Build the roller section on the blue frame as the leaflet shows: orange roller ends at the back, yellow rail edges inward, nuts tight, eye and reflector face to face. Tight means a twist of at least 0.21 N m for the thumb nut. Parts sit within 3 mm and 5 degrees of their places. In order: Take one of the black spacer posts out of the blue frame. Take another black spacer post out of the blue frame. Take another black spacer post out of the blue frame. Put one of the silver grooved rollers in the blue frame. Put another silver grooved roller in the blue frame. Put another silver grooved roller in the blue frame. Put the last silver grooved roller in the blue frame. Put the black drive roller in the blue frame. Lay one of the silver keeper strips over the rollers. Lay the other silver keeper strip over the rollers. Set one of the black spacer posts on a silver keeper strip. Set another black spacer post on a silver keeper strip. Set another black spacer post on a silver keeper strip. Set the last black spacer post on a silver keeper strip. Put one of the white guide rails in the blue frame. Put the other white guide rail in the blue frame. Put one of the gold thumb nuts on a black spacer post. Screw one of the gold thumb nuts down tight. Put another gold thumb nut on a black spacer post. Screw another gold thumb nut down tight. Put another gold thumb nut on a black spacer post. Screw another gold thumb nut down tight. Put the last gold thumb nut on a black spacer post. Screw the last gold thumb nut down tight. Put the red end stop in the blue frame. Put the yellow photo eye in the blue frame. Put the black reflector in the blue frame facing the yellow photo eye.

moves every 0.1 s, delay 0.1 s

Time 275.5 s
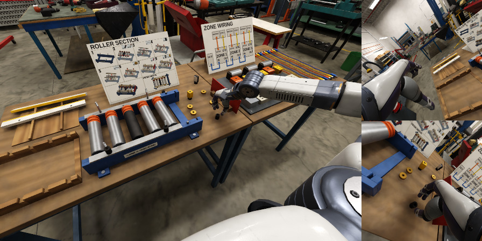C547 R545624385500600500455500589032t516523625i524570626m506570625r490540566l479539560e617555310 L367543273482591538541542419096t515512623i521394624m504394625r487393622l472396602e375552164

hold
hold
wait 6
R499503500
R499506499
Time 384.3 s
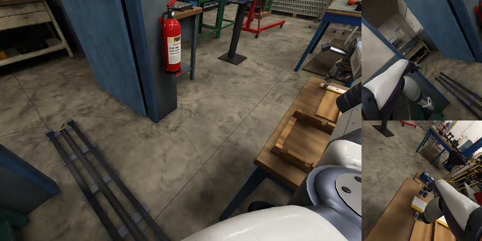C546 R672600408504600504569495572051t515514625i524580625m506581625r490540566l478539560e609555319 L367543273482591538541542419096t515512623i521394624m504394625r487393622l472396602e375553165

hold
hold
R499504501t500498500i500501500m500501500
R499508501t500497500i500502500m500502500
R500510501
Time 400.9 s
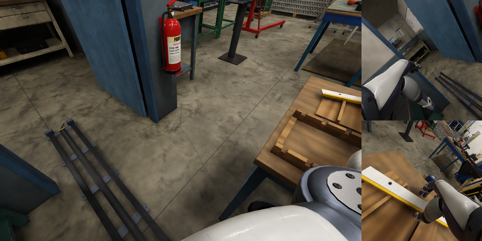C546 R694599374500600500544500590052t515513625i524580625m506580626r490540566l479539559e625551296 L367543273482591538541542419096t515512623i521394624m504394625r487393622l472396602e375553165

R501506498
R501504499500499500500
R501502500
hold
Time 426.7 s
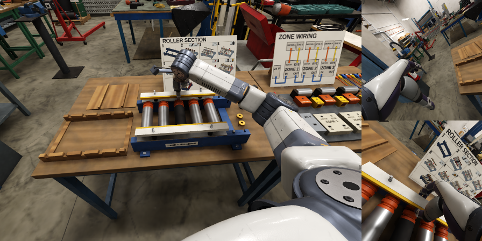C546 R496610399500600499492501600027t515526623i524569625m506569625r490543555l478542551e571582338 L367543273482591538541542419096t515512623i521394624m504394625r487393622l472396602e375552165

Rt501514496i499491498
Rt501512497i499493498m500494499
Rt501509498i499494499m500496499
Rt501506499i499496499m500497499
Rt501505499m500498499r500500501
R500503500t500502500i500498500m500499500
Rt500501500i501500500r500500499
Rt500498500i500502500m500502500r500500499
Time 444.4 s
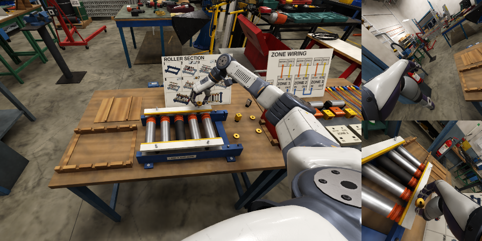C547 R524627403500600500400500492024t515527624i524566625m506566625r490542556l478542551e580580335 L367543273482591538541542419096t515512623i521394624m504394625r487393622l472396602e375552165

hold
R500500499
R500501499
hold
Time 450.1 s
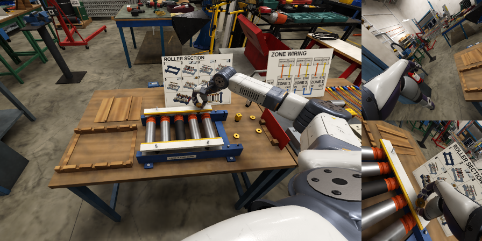C547 R523629403500600499443501582022t514529624i524565625m505566625r490542556l478542551e597578326 L367543273482591538541542419096t515512623i521394624m504394625r487393622l472396602e375552165

R500501500500549500500
R500501500500550500500
R500501500500552499500
R500502500500552499500
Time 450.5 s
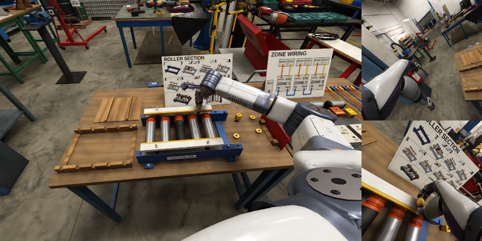C546 R523630403499600500505500600022t515529624i524566625m505566625r490542556l478542551e590583328 L367543273482591538541542419096t515512623i521394624m504394625r487393622l472396602e375552165

R500502500500552499500
R500501500500552499500
R501501500499552499500
R501501500499550499500e450501512
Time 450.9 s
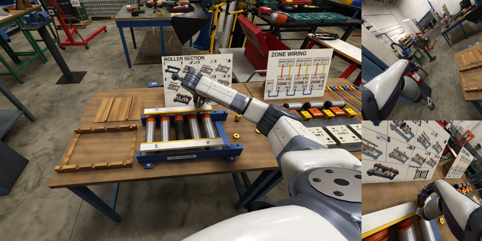C546 R523630403499600501568500573022t515529624i524566625m505566625r490542556l478542551e573589334 L367543273482591538541542419096t515512623i521394624m504394625r487393622l472396602e375552165

R500502499499546499500e462481516
R500502499500541499500e473463520
R501501499500537500500e477459518
R501500499500535500500e475466513
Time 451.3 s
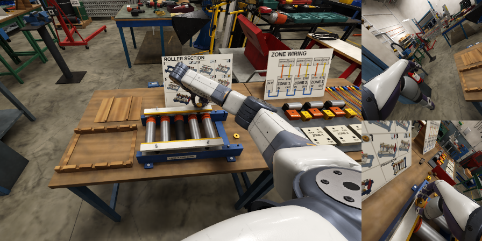C546 R523630403500600500598500518022t516529624i524566625m505565625r490542556l478542551e557583340 L367543273482591538541542419096t515512623i521394624m504394625r487393622l472396602e375552165

R501500499499528500500e477477508
R501500499499521500500
R501500499500512501500e490493502
Le499501501
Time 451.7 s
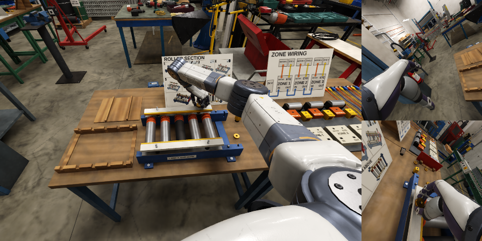C547 R524630403500600500598500478022t516528624i524565625m505565624r490542556l478542551e549573343 L367543273482591538541542419096t515512623i521394624m504394625r487393622l472396602e375552164

R501500499500501500500
hold
hold
Rt499517495l500500499
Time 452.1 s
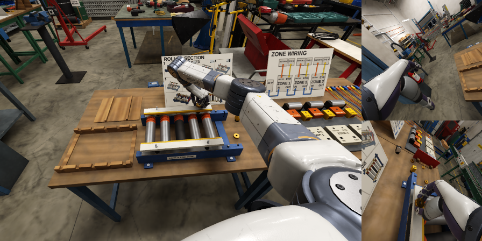C547 R523629403500600501596500473022t516528624i524565625m505564624r490542556l478542551e547572344 L367542273482591538541542419096t515512623i521394624m504394625r487393622l472396602e375552165

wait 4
R501501499t499511497i499495499m500495498
Rt500503500i500499500m500499500
Rt500499500i500502500m500502500
Rt500497500i500504500m500504500
Rt500494500i500507500m500507500r500500501l500500501
Ri500506500m500507500r500500503l500499503
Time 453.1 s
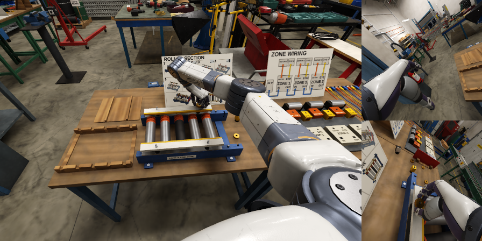C546 R524629403500600500596500473027t516525624i524567625m505566624r490542556l478542551e547572344 L367542273482591538541542419096t515512623i521394624m504394625r487393622l472396602e375552165

Rt499496500m501505501r500499504l501497504
Rr500498507l500499504
Rt499500500r500500504l500499502
Ri499501500r500500504l500500502
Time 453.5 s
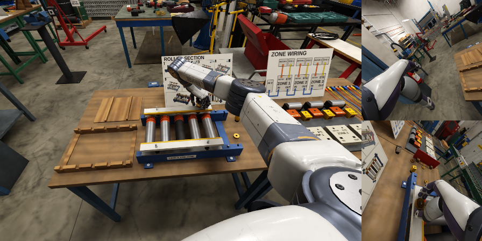C546 R524630403500600500596500474038t515520624i524573625m506573625r490541560l478540554e547573344 L367542273482591538541542419096t515512623i521394624m504394625r487393622l472396602e375552165

Rr500500502
Rr500500502l501500502
Rr500500502
Rr500499501l500500502
Rr500499501l500500502
hold
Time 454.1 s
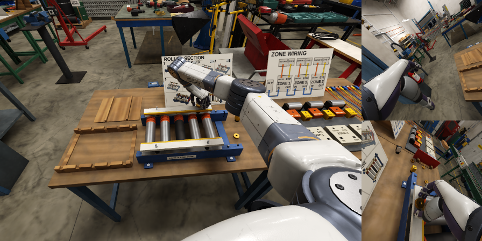C546 R524630403500600500597500474038t515520625i523574625m506573625r490541565l478539558e547573344 L367542273482591538541542419096t515512623i521394624m504394625r487393622l472396602e375552165

R499501500
hold
hold
hold
R500500500500492500500
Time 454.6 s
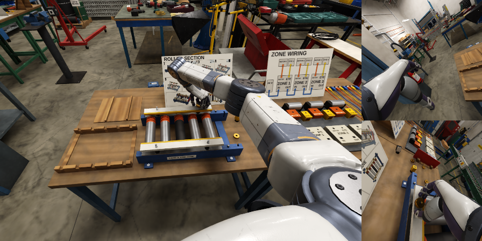C546 R523630403500600500596500474038t515520625i523574625m506573625r490540566l478540559e547573344 L367542273482591538541542419096t515512623i521394624m504394625r487393622l472396602e375552165

R500500500500483500500
R501500500500474500500
R500499500500466500500e533494499
R500499500500457500500
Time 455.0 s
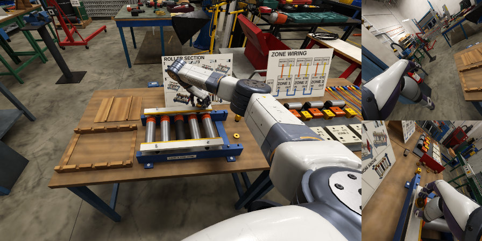C547 R523630403500600500600500493038t515520625i523574625m506573625r490540566l478540559e553573343 L367542273482591538541542419096t515512623i521394624m504394625r487393622l472396602e375552165

R500500499499450500500
R500500499499446500500
R500500499500445501500e550489487
R500499500500445501500
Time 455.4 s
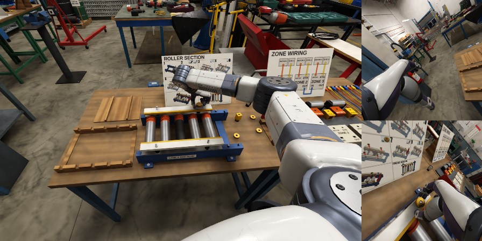C546 R523629403501600500583500556038t515520625i523574625m506573625r490540566l478540559e570570341 L367542273482591538541542419096t515512623i521394624m504394625r487393622l472396602e375552165

R500499500500445501500
R500500500500445500500
R500500501500445501500e538489481
R501500501500448501500
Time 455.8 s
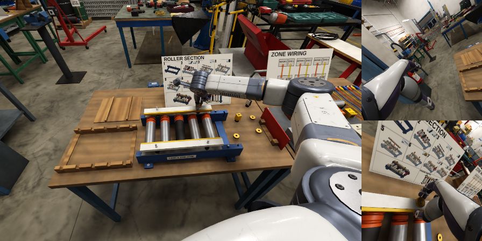C546 R523630402501600499523500597038t515520625i523574625m506573625r490540566l478540559e587567335 L367543273482591538541542419096t515512623i521394624m504394625r487393622l472396602e375552165

R501499501500453501500
R501499501500457501500e514491492
R501500502500461502500 Le500500500
R501499503500464502500
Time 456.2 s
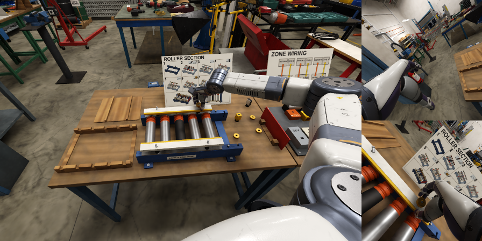C546 R523630402501600499464501593038t515520625i523574625m506573625r490540566l478540559e596562330 L367542273482591538541542419096t515512623i521394624m504394625r487393622l472396602e375552165

R501499503500465501500
R501500501500464501500
R500500501501463501500
R499500501501464501500e484521507
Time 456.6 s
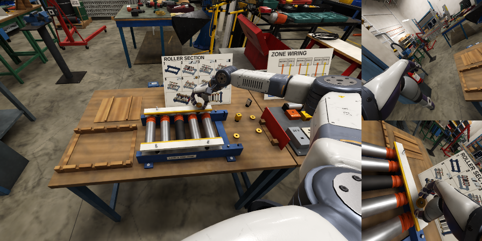C546 R523630402501600499419501559038t515520625i523574625m506573625r490540566l478540559e596562330 L367542273482591538541542419096t515512623i521394624m504394625r487393622l472396602e375552165

R499500501500464500500
R500501500499468500500
R500499500500474500500
R500499500500483500500
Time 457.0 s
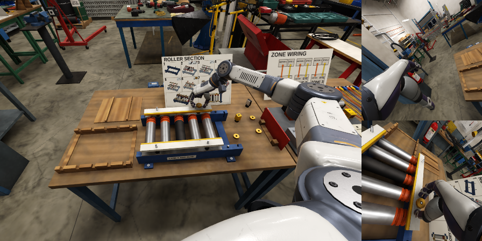C546 R523630403500600500401500515038t515520625i523574625m506573625r490540566l478540559e588570334 L367543273482591538541542419096t515512623i521394624m504394625r487393622l472396602e375552165

hold
hold
hold
hold
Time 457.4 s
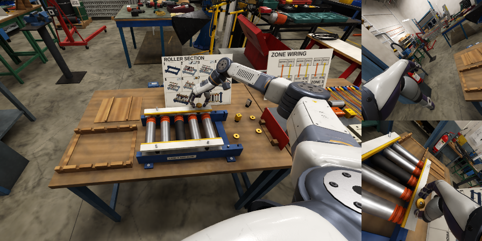C546 R523630403500600500400500500038t515520625i523574625m506573625r490540566l478540559e585571335 L367543273482591538541542419096t515512623i521394624m504394625r487393622l472396602e375552165

hold
hold
R501500501
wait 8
Rt500506500i500496500m500495500
hold
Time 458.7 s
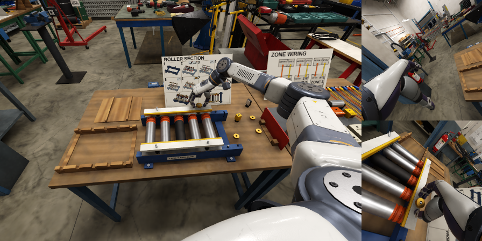C546 R524630403500600500400500500038t515520625i523574625m506573625r490540566l478540559e585571335 L367543273482591538541542419096t515512623i521394624m504394625r487393622l472396602e375552165

Ri500496500m500494500
Rt500505500i500496500m500494500
Rt500504500i500496500m500494500
Rt500500499m500499500
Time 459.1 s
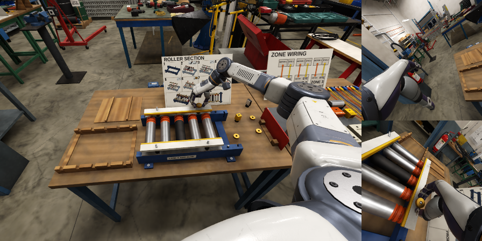C546 R524630403500600500400500500027t515526625i523569625m506567626r490540566l478540559e585571335 L367543273482591538541542419096t515512623i521394624m504394625r487393622l472396602e375552165

Rt500500499i500496500m500500499
Rt500502499i500501500m500497499
Rt501512498i500497499m500492498r500500499
Rt502521495i499493498m499488496r500500497l500500497
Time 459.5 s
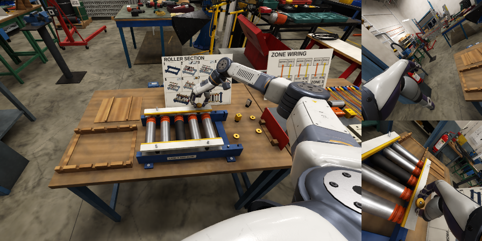C546 R524630403500600500400500500026t515526624i524567625m507567626r490540566l478540559e585571335 L367543273482591538541542419096t515512623i521394624m504394625r487393622l472396602e375552165

Rt502522494i499491498l501500497
Ri499491498m499488495r500500497
R499500500500506500500t502521493m500487495r500500497l501501498
R499500500500514500500i498490497l500500498
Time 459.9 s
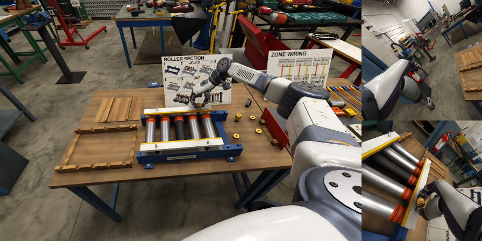C546 R524630403500600500400500500022t515529624i524566625m506566626r490540563l479540556e585571335 L367543273482591538541542419096t515512623i521394624m504394625r487393622l472396602e375552165

R499500499500524500500t502522493r500500497l500500498
R499501499500531500500t502523492r500501497l500500498
R499501500500536500500l500501498
R500501500500537500500t503526491i499489497m499486494r500501497l500501498
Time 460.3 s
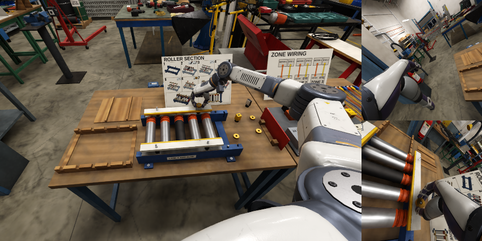C546 R523630403500600500406500535022t515528624i523565625m506566626r490541559l479540554e591569332 L367543273482591538541542419096t515512623i521394624m504394625r487393622l472396602e375552165

R500500500500537500500t503528489i498488496m499485493l500501498e514487493
R499500500500537500500t503528490r500501498
R499500500500537500500i498488496m500485494l500501499
R500500500500538500500r500502499
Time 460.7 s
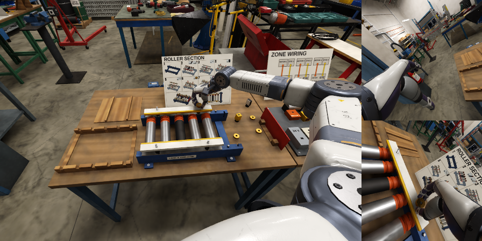C546 R523630403500600500434501575021t514529624i523565625m505565625r490542556l478541551e597565329 L367543273482591538541542419096t515512623i521394624m504394625r487393622l472396602e375552165

R500500500500541500500
R500501500500544500500
R500501500500548500500
R500501500500552500500
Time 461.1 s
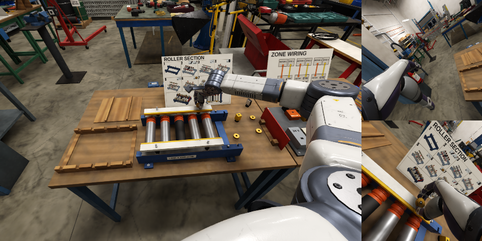C546 R523630403500600500485500599021t514529624i524565625m506566626r490543556l478542551e595565330 L367543273482591538541542419096t515512623i521394624m504394625r487393622l472396602e375552165

R500501500500554499500
R501501500499554499500
R501501500499554499500e455509518
R501501500499554500500
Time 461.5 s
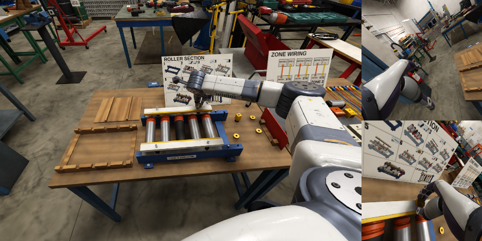C546 R523630403499600501554500584021t514529624i524565625m506565626r490543556l478542551e583570336 L367543273482591538541542419096t515512623i521394624m504394625r487393622l472396602e375552165

R501501499499552499500
R501501499499550499500
R501500499499545499500
R501500499499538500500
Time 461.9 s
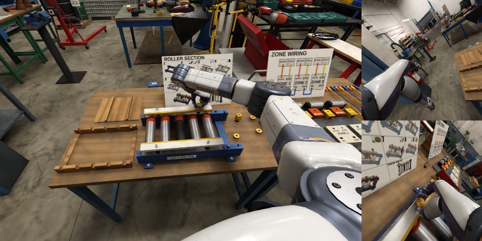C547 R523630403500600501596500529021t515529624i524565625m506565626r490543556l478542551e565574342 L367543273482591538541542419096t515512623i521394624m504394625r487393622l472396602e375552165

R501500499500529500500e474500503
R501500499500521500500
R501500499500511500500
hold
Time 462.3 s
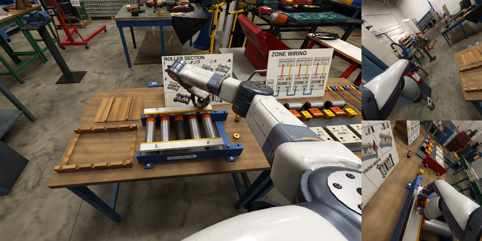C547 R523630403500600501600500493021t515528624i524565625m506565626r490543556l478542551e553574343 L367542273482591538541542419096t515512623i521394624m504394625r487393622l472396602e375552165

hold
R501500499499500500500t503523492i498490497m500489495
Rt501509498i499496499m500496499
Rt500499500i500501500m500501500
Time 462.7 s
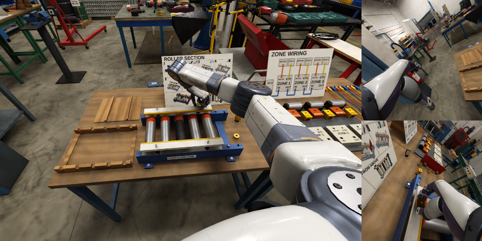C547 R523630403500600500600500490022t515528624i524565625m506565625r490543556l478542551e552574343 L367542273482591538541542419096t515512623i521394624m504394625r487393622l472396602e375552165

R501500499500499500500t499497500i500503500m500503500
Rt500496500i500505500m500505500
Rt499493499i500509500m500509499r500499502l500500502
Rt500493500i500506501m500506500r500498506l500498505
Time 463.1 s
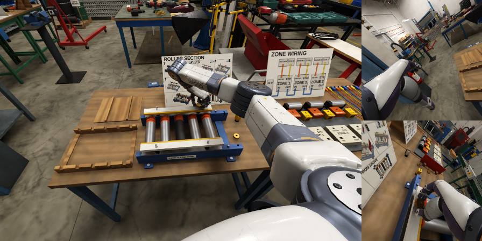C546 R524630403500600500600500491030t515524625i524569625m506569626r490543556l478542551e552574343 L367542273482591538541542419096t515512623i521394624m504394625r487393622l472396602e375552165

Rt500496500r500499504l500498503
Rt500499500r500499503l501498505
Rt500501500i500499500r500498504l500500503
hold
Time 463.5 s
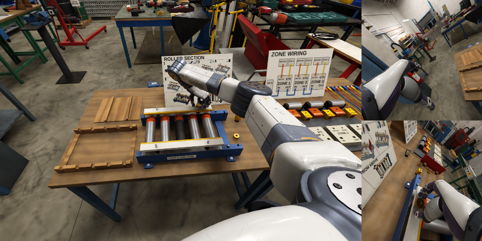C546 R524630403500600500600500491040t515518624i524574626m506574626r490541560l478540555e552574343 L367542273482591538541542419096t515512623i521394624m504394625r487393622l472396602e375552165

Rt500501500l500500502
Rr500501503l501499502
hold
R500500500500497500500
R500500501500490500500
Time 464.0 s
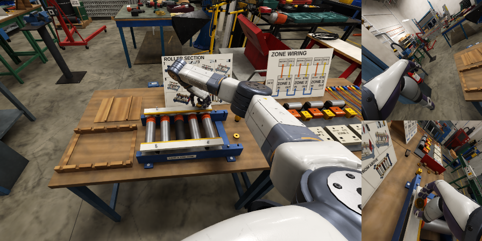C546 R524630403500600500600500491039t515519624i524573626m506574626r491540566l479539559e552574343 L367542273482591538541542419096t515512623i521394624m504394625r487393622l472396602e375552165

R500500501500481500500
R500500501500472500500
R501500500500463500500
R501500500500454500500e544492493
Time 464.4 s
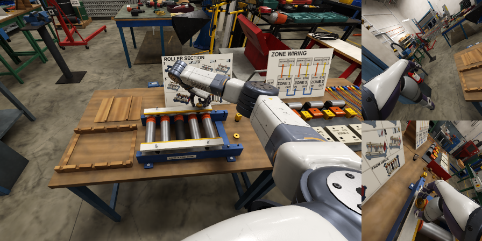C547 R523630403500600500599500514039t515520624i524573626m506574626r491540566l479539559e558574343 L367542273482591538541542419096t515512623i521394624m504394625r487393622l472396602e375552165

R501500500500449500500
R500499499500447501500
R500500499500446501500e548489484
R500499499500446501500
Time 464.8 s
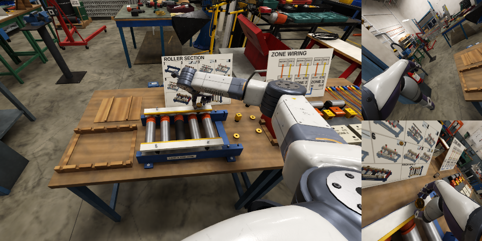C546 R524630403500600500568500573039t515520624i524573626m506574626r491540566l479539559e576571339 L367542273482591538541542419096t515512623i521394624m504394625r487393622l472396602e375552165

R500499500500446501500
R500500500500446501500
R501500501501449501500
R501500501501453501500e521487489
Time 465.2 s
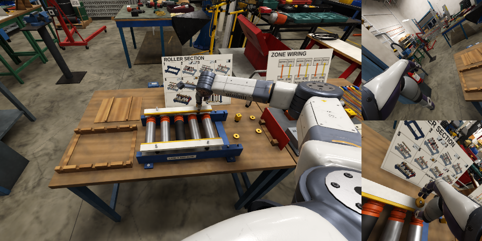C546 R523630403501600499501501600039t515520624i524573626m506574626r491540566l479539559e592568332 L367543273482591538541542419096t515512623i521394624m504394625r487393622l472396602e375552165

R501500501500457501500
R500499502500460501500
R500498502500462501500
R500498502500463501500 L500500500
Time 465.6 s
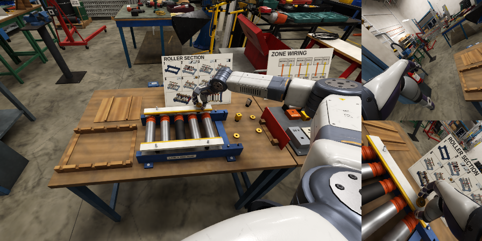C546 R523630402501600500449501586039t515520624i524573626m506574626r491540566l479539559e597564329 L367542273482591538541542419096t515512623i521394624m504394625r487393622l472396602e375552165

R500499501500462501500
R500500501500461501500
R499500501500461501500
R499501500500463500500
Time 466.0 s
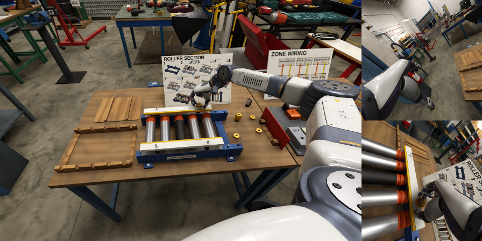C546 R524629403500600500410500543039t515520624i524573626m506574626r491540566l479539559e594566331 L367542273482591538541542419096t515512623i521394624m504394625r487393622l472396602e375552165

R499501500500467500500
R500500500500474500500
R500500500500482500500
R501500500500491500500
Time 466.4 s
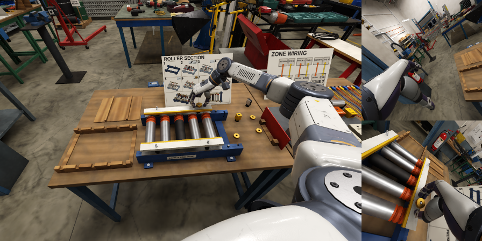C547 R523629403500600500400500500039t515520624i524573626m506574626r491540566l479539559e585570335 L367542273482591538541542419096t515512623i521394624m504394625r487393622l472396602e375552165

hold
hold
hold
hold
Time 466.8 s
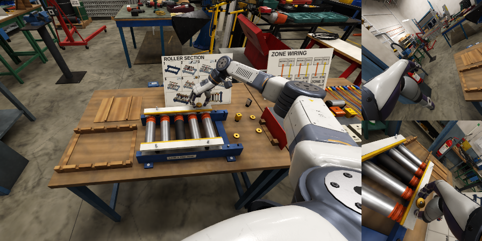C546 R524629403500600500400500492039t515520624i524573626m506574626r491540566l479539559e582570337 L367542273482591538541542419096t515512623i521394624m504394625r487393622l472396602e375552165

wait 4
Rt500502500i500496500m500497500
Rt500505500i500494500m500494500
Ri500494500
Rt500505500i500494500m500494500
Rt500504500i500494500m500494500
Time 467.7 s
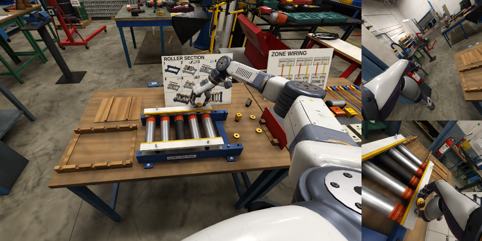C546 R524629403500600500400500492030t515523624i524568626m506569626r491540566l479539559e583570337 L367542273482591538541542419096t515512623i521394624m504394625r487393622l472396602e375552165

Rt500504500i500493500m500499500
Rt500501500i500499499m500500499
Rt500508498i499495498m500495498r500500499
Rt501518495i498491497m500489496r500500497l500500498
Rt502520494i498488497m500488496l501500497
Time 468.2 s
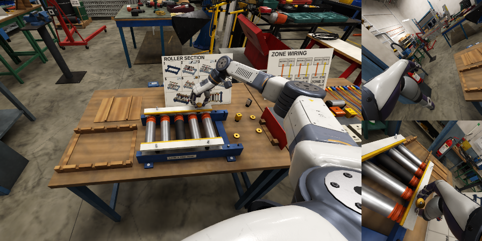C546 R524629403500600500400500492025t515526625i525565626m506567626r491540566l479539559e583570337 L367542273482591538541542419096t515512623i521394624m504394625r487393622l472396602e375552165

Rr499500497
Rt502519494i498488496r499500497l501500497
Rm499489496
Rt501518494i498489496r500500497l500500498
Rt501520493r500501497l500500498
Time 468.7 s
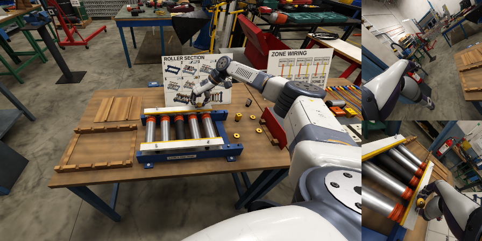C546 R524630403500600500400500492022t516528624i524564626m506566625r490540561l479539555e583570337 L367542273482591538541542419096t515512623i521394624m504394625r487393622l472396602e375552165

Rt501523492i497487496m500487495l500500498
R500500500500502500500t502525491i497486495m500486494r500501497l500501498
R500500500500509500500t501518495i498489497m500489496l500501498
R500500500500517500500m500490496r500501498
